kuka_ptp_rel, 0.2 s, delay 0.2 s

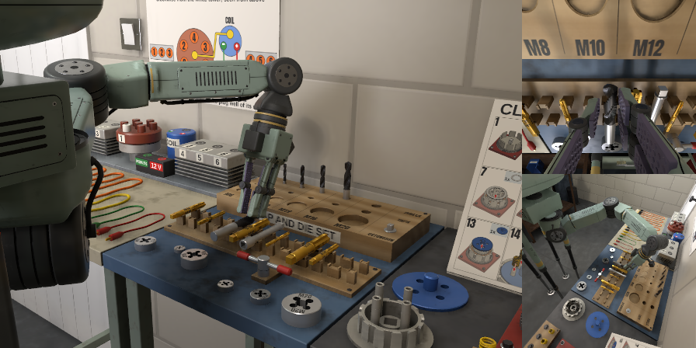R joints -53 106 91 88 62 107 -37, 690 79 56, -36 0 -93, 0 -100 0, 22. Torso joints 619. Base. Camera -40 -521 416, 75 59 -30, 62 -78 1

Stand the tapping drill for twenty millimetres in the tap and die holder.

PTP_REL {A1 0.15, A2 0.94, A3 1.67, A4 0.02, A5 -0.90, A6 -1.46, A7 0.47}
